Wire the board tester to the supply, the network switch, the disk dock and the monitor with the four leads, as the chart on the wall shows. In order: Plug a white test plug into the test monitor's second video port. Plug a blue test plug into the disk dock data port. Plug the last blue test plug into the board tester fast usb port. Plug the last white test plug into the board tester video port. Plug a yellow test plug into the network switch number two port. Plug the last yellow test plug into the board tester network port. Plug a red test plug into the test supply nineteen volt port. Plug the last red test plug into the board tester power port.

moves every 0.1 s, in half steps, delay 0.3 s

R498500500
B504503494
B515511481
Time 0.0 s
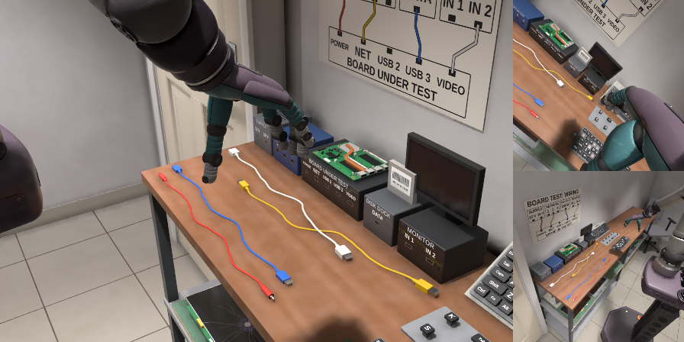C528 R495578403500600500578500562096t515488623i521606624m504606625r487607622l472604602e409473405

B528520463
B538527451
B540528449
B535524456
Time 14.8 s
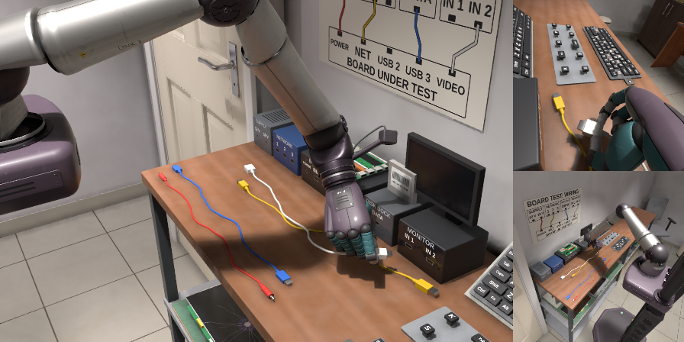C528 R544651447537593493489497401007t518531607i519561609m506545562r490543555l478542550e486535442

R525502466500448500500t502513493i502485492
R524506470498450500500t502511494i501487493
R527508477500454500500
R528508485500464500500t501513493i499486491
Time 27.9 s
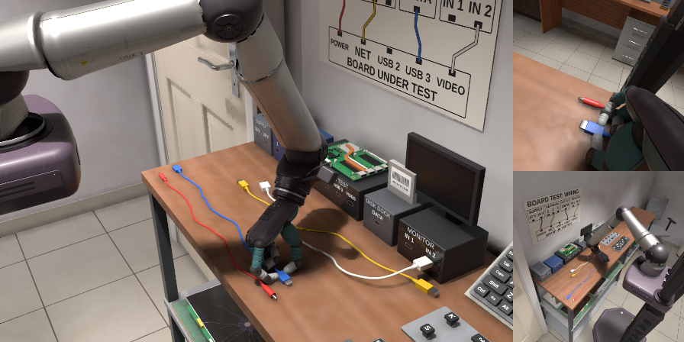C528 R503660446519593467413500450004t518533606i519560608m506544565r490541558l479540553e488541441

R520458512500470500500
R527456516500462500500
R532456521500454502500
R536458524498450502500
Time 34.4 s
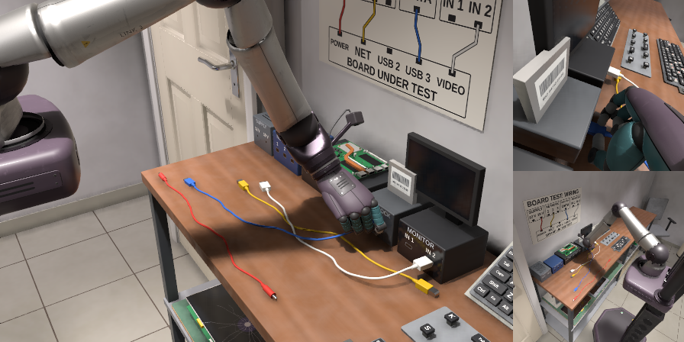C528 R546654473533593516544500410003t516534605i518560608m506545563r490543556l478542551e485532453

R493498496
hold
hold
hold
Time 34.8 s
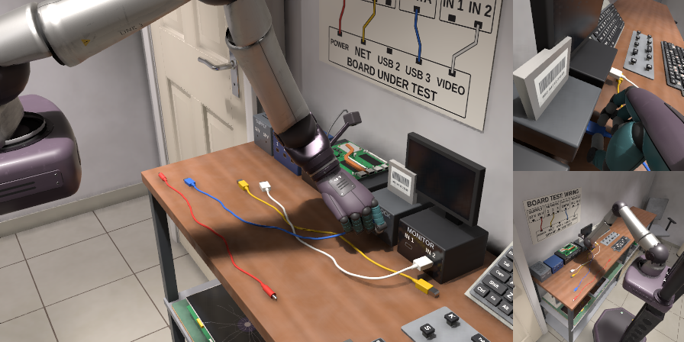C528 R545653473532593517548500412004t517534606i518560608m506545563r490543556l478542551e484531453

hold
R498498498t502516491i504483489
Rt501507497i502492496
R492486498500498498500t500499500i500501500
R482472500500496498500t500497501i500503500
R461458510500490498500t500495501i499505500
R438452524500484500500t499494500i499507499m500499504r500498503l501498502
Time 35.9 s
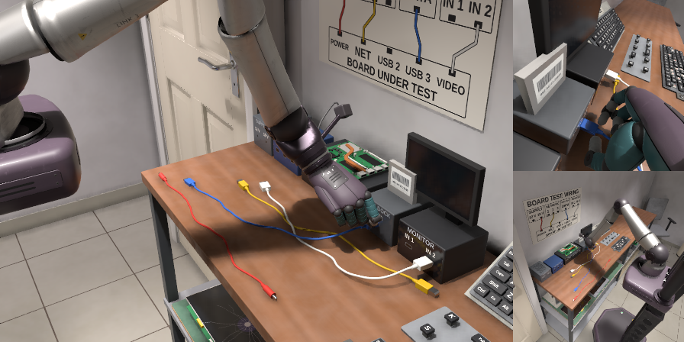C528 R541649474532593519552499414011t518529607i518565608m506545563r490543556l478542551e482525452

R382496566500454500500r500500502l501498503
R387498565502452500500r500500502l501499504
R393498562502450500500r500500502
R398500561502450500500r500500502
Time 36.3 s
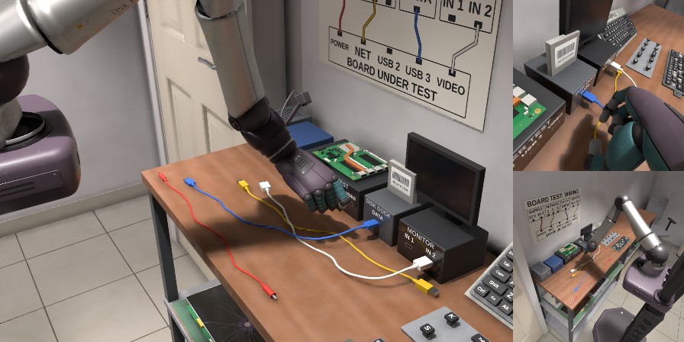C528 R525645483528593524566499425014t517526607i517568608m506543573r490541562l478540556e479519455

R396500558500450500500
R394502558500450500500r500499501e500508520
R397502556502448500500r500499501e500508518
R401500553502448500500e501510516
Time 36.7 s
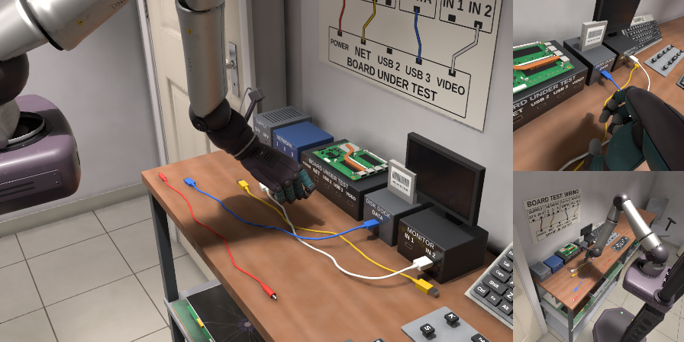C528 R508645493521593530583499444014t517526607i517567608m506543574r490541564l479539559e477517459

R406500550502448500500
R406500550502448500500
R408500551502448500500
R412502549502448500500
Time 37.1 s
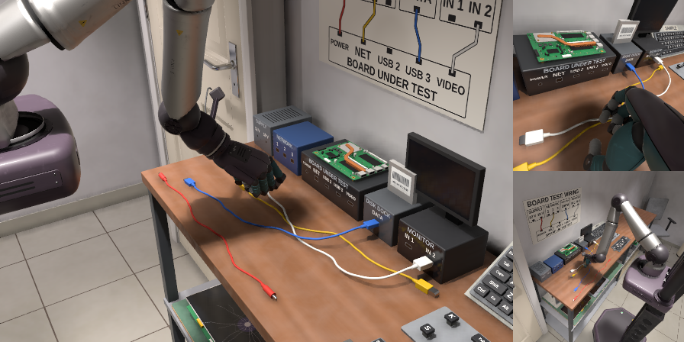C528 R493645502512593535595499468014t517526607i517567608m506543574r490540566l479539560e477518462

R417504548500448500500
R419506547500448500500
R421508547500446500500
R423506545502446500500
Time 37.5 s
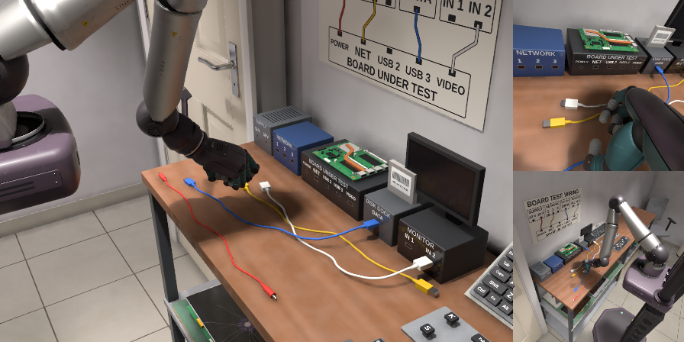C528 R479646511502593537600499495014t517526607i517567608m506543574r490540566l479539560e476519466

R426506544502446502500
R429506538502448502500
R436506534500452500500
R443506527500458500500
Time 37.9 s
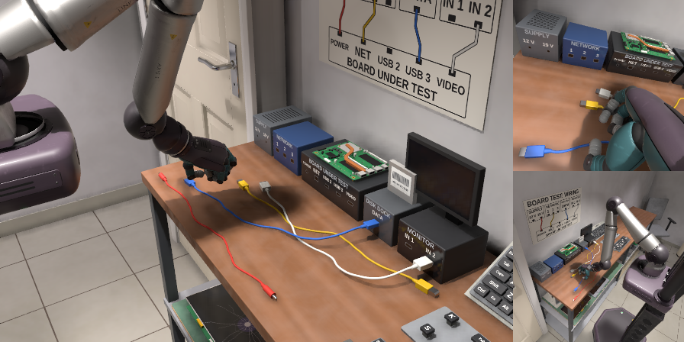C528 R466647518492593536597499523014t517526607i517567608m506543574r490540566l479539560e476521471

R455504521500468500500
R467502514502476500500
hold
R489500502
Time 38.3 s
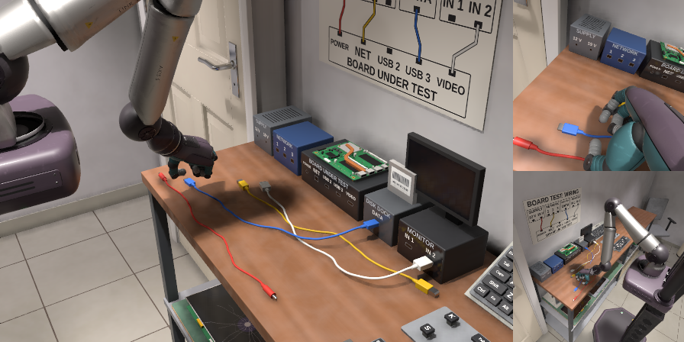C528 R456648524483593533588500547014t517526607i517567608m506543574r490540566l479539560e475522474

hold
hold
hold
hold
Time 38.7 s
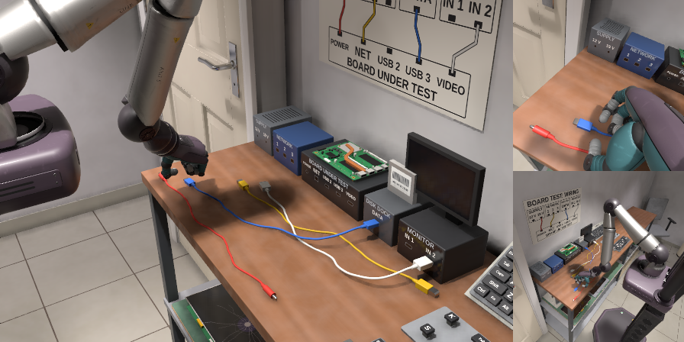C528 R452648526479593531583499556014t517526607i517567608m506543574r490540566l479539560e475523475

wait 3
R506512511500498500500
R511526525
R516540534498496502500
R516546534
R511544527
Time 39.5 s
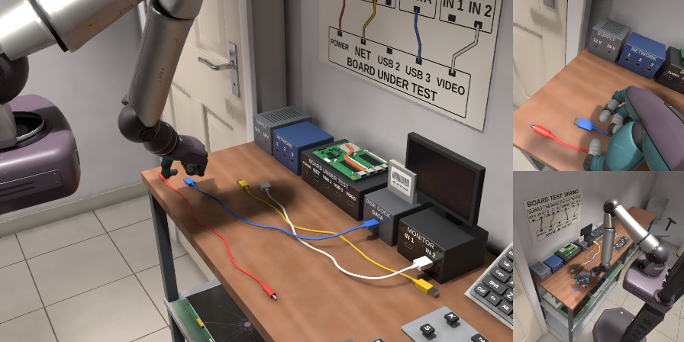C528 R452649526479593532583499556014t517526607i517567608m506543574r490540566l479539560e475523475

R507538516e510544510
R502532509
R499524504
R498518502
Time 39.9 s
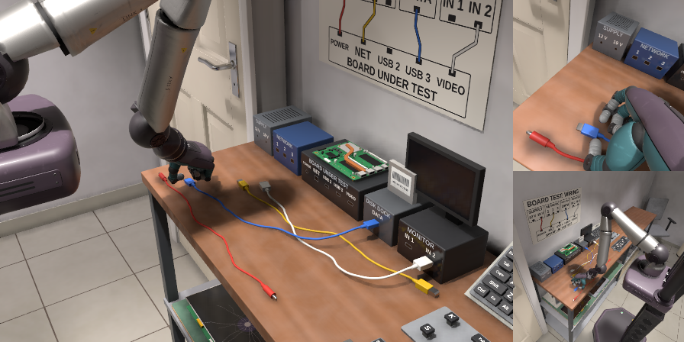C528 R454655531478593530582501558014t517526607i517567608m506543574r490540566l479539560e476529478

R498514500
hold
hold
hold
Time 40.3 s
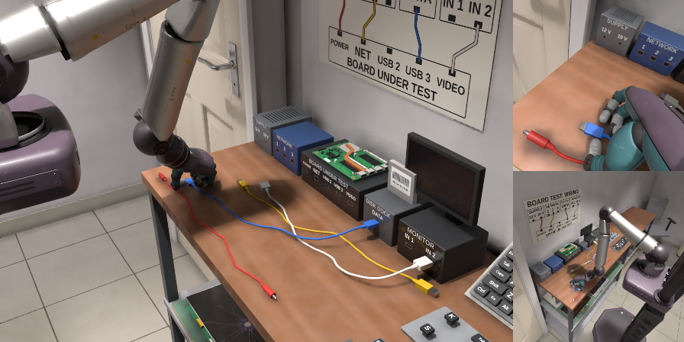C528 R454660533478593530582501558014t517526607i517567608m506543574r490540566l479539560e477534479

hold
Rt500505500i501495500
hold
R498500498
Ri500495500
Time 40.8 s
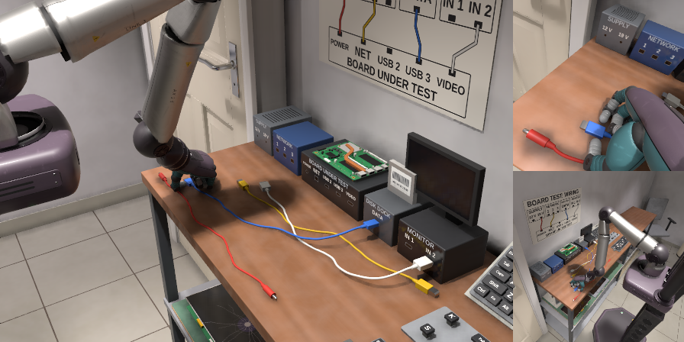C528 R454661533478593530582501558014t518526606i517567607m506543574r490540566l479539560e477535479

hold
Rt499499500i500496500
Ri500499500
Rt500508496i501492496m500500499r500500499l500501499
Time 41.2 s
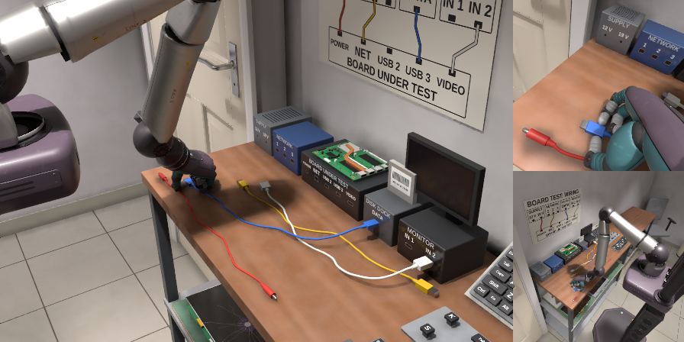C528 R454661533478593530582501558007t518530606i518562607m506543574r490540566l479539560e477535479

Rt501517492i503485491m500500497r500500497l500500498
R498498498t502522489i504482488l501500497
Ri504481488m500500497r500500497l501500497
Rt503522487i504480486m500500497r500500497
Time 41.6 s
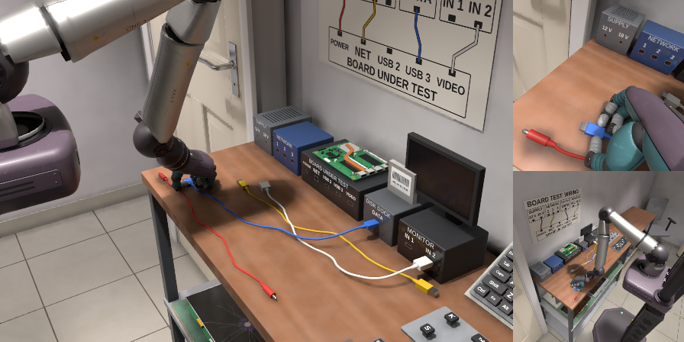C528 R454661533478593530582501558005t518530606i518558607m506543574r490540566l479539559e477535479

Rt502520489i504481488m500500497r500500497l501500497
Rt502520488m500500497r500500497l500500498
Rt501516491i503484490m500500497r500501497l500500498
Rt502518490i504482489m500500497r500501497l500501498
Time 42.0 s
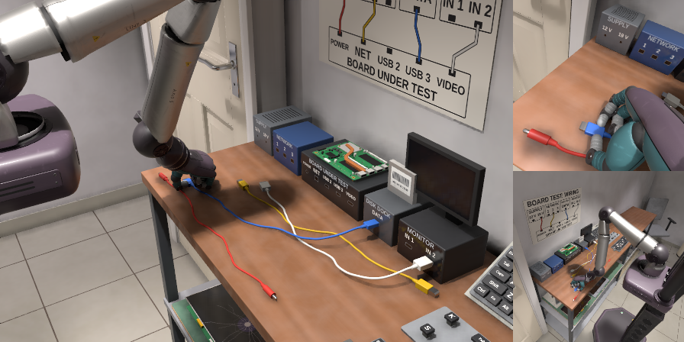C528 R454660533478593530582501558004t518532606i519559608m506543570r490540562l479539556e477535479

Rm500500497l500501498
Rt501513493i502486492m500500497r500501498l500501498
Rt501516491i503484490m500501498l500501499
R501490494500504500500t501517490i503483489l500501499
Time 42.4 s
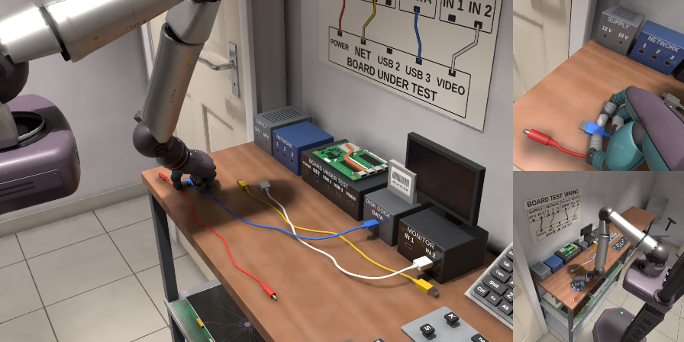C528 R454660533478593530582501558004t518533607i519559608m506543566r490540558l479539553e477535479

R502476488502508500500t500512493i500487492m500501499r499501499l500501499
R508466481502518498500t501510495i501489494m500501499l500501499
R512464474502526498500r499501499
R515468468500536498500r500501499
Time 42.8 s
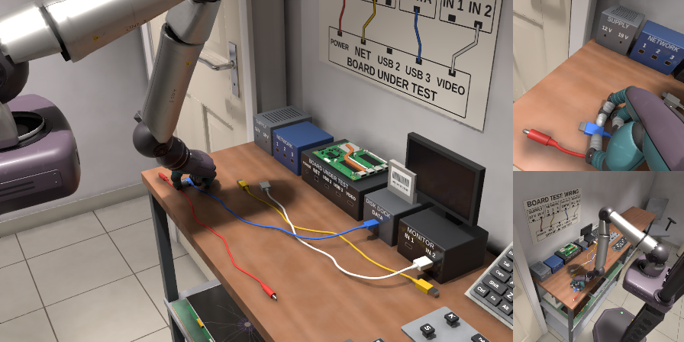C528 R454660533478593530582501557004t518533607i520559609m506544563r490541557l478541551e477535479

R518474461500544498500
R525480458500552498500
R528484455500554498500
R536486454500556500500t501512494i501487492m500500501r500501500
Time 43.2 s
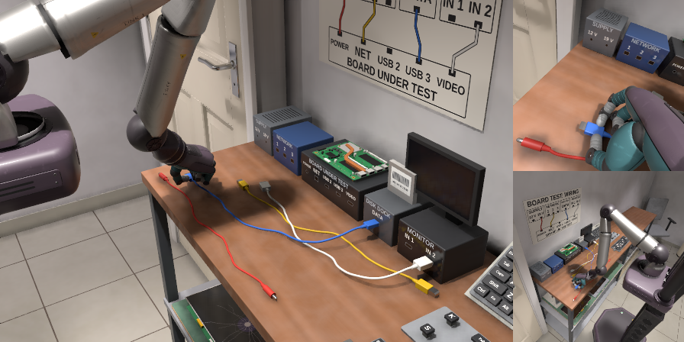C528 R456656530482593533588500548004t518533607i520559609m506545562r490542556l478542550e477531478

R543488452500554500500t501514492i501485490
R554492448500554498500t501511494i502488493
R558494445500554498500t501510495i502489494
R565496444500556498500i499489493
